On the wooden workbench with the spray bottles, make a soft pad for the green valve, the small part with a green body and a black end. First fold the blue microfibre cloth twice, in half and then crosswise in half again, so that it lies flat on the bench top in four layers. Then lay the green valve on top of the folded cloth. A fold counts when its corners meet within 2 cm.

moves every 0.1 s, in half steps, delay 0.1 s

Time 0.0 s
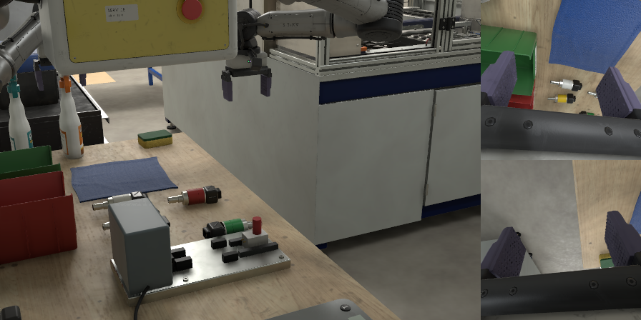C521 R503600629500600500408500460094e578546597 L385592630500600500591500540094e359575558

hold
B500497503
B500488511
B500476522
B500464534
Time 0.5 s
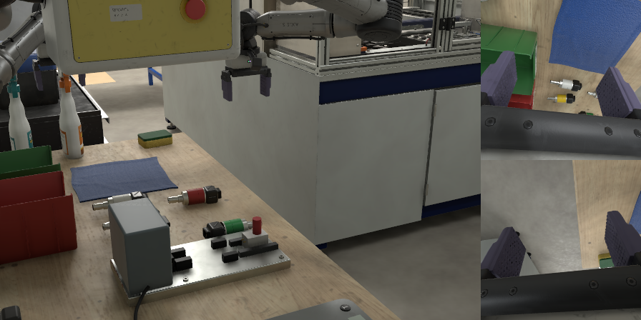C521 R503600631500600500409500458094e579546599 L385592629500600500591500542094e360575557

B499453543
B496444551
B494438557
B492434561
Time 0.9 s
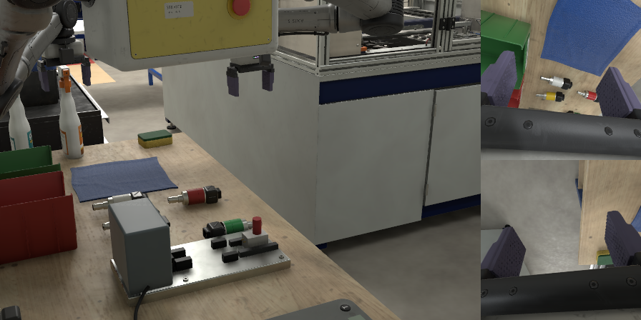C521 R507600643500600500415500447094e585546620 L390592627500600500585500553094e372575553

B489433562
B485434561
B483439558
B483446553
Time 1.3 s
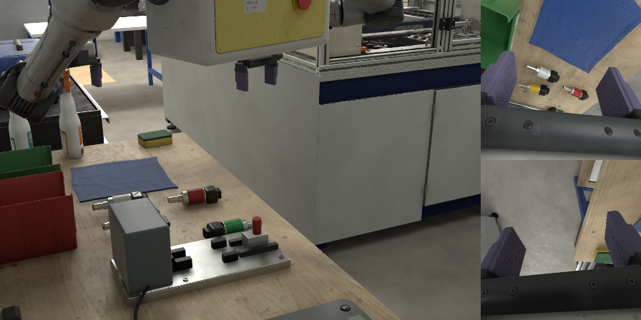C521 R511600658500600500426500433094e591546649 L398592621500600500574500567094e394575545

B484454545
B486464535
B489475525
B494487514
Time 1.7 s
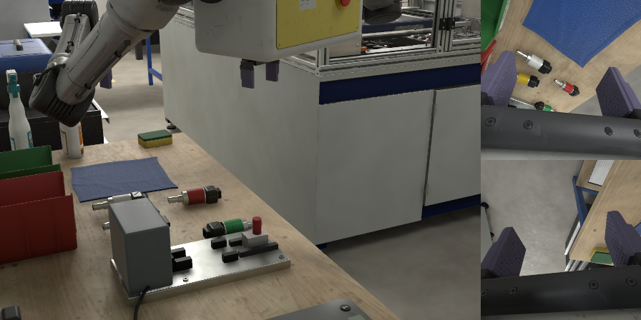C521 R513600666500600500435500424094e594546668 L406592616500600500565500576094e412575540

hold
hold
hold
hold
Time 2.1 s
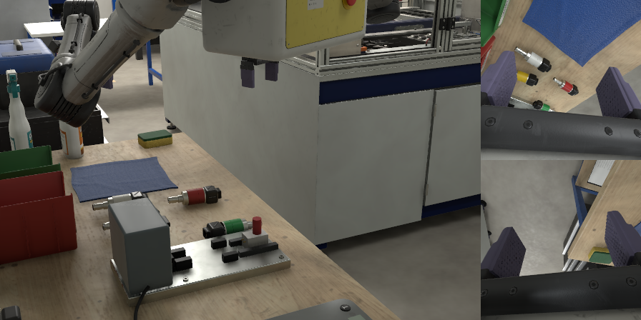C521 R513600667500600500436500423094e594546672 L406592614500600500564500577094e416575539

hold
hold
R478500491500518500460 L494500502500492500460e492492499
R457498482500536500460 L488500504500482500460e482484496
R433496470498554501460 L480498503500472500460e479480496
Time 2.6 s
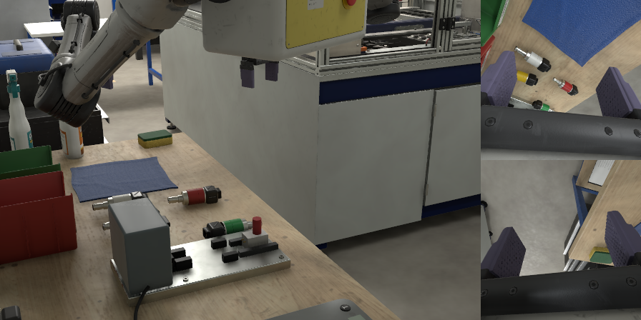C521 R512600666500600500433500426094e593548672 L407592615500600500562500578094e415574539

R423494468498564501460 L477496502502466499500e480480497
R416490465498570501461 L476498505500464497500e480478497
R415488464500572500500e404558492 L475498506500464497460e480476500
R415488464500572500500e404528505 L475498506500464500500e482476499
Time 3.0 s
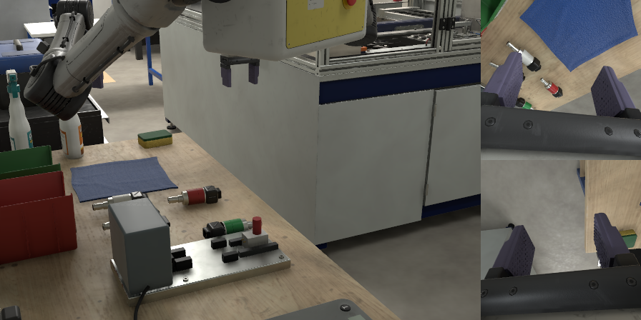C521 R497599660499600499408499461066e577562670 L402592616501600500543499590076e411570538

R415490464498572501500e405504514 L476502505500464500500e482478499
R416490465498572501500e406492515 L479506506500464497500e483480498
R415488464498572501500e405486514 L479508506500464497500e486484498
R415490464498572501500e406490505 L481512504502464499500e496492501
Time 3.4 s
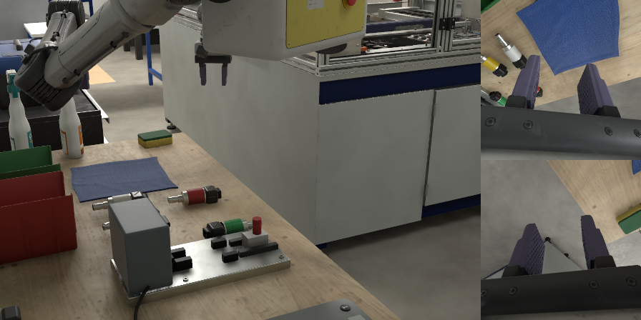C521 R479597652499600499401499511045e558565672 L397592617502600500519499598045e407565538

R415492464498572501500e409492498 L482516503500464500500
R415496464498572501500e410492493 L487520502499464498500
R416500465497572502500e414498485 L488522504499464498500
R416510465497572502500e418512471 L492522503500464497500
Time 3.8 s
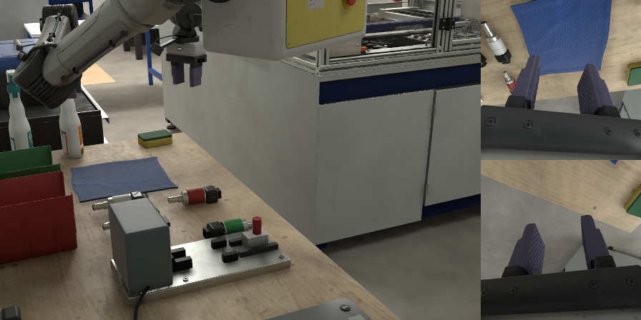C521 R461595645498600499419499559045e538563672 L394595618503600501493500600045e407565539

R422518466498570501500e426526458 L493522500502466499500
R438524471498558501500 L494520499500472500500
R458526481498542501500 L497514500500480500500
R481520492498522501500 L501508502500490500500
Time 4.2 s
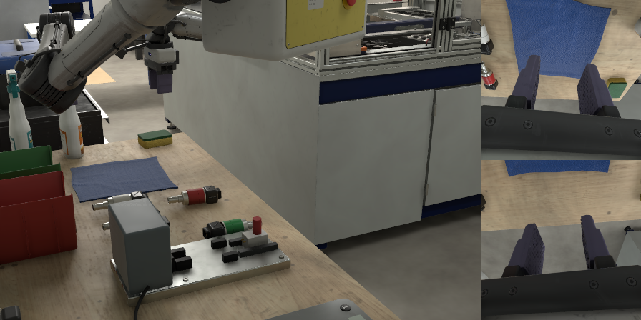C521 R445598638497600499455500590045e523567665 L392599618504600501469500595045e410567539

hold
hold
R500500503500500497500 L504498502500502500500
hold
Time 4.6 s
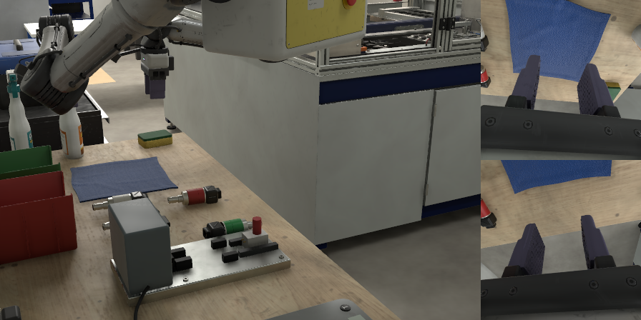C521 R443600637495600498464500593045e522569663 L392601618504600501464500593045e410568539

hold
Le482482493
Le468466487
Le462456486
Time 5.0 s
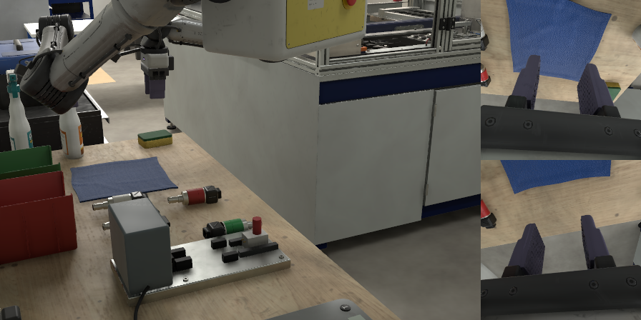C521 R443600637495600498465500594045e522569663 L392601618505600501464501593045e409567539

Le463452488
Le466450491
Le467448492
Le469446496
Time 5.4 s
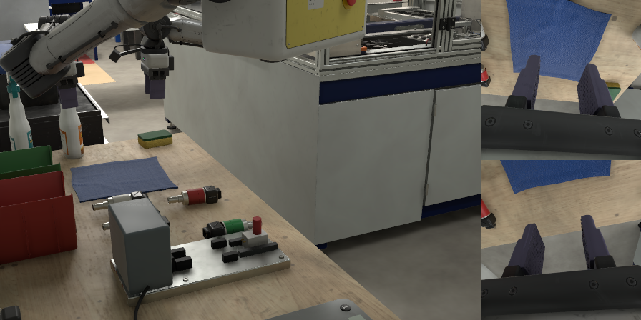C521 R443600637495600498465500594045e522569663 L392601618504600501464501593045e402557537

Le473444498
Le477442502
Le479442506
Le485456504
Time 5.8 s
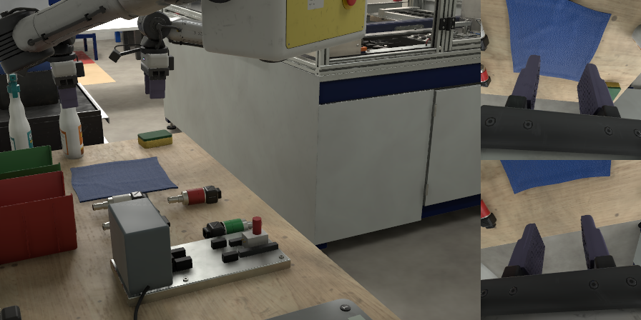C521 R443600637495600498465500594045e522569663 L392601618504600501464501593045e396546536

hold
hold
hold
L501500502
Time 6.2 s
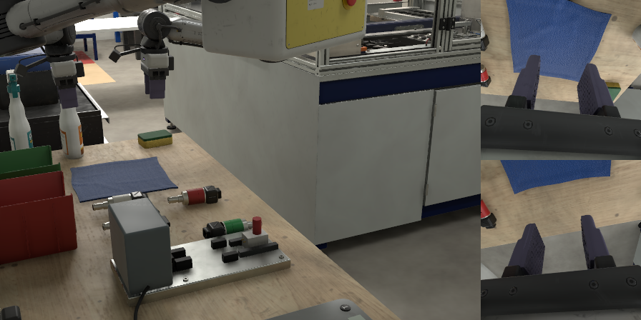C521 R443600637495600498465500594045e522569663 L392601618504600501464501593045e394541537

R500510500e496506498 L501506502e500506500
R500522500e496520498 L503520500e500520500
R503536500e497534500 L504534502e500534500
R503548500e497542500 L504546502e500544500
R501554502e499546498 L504552502e501548502
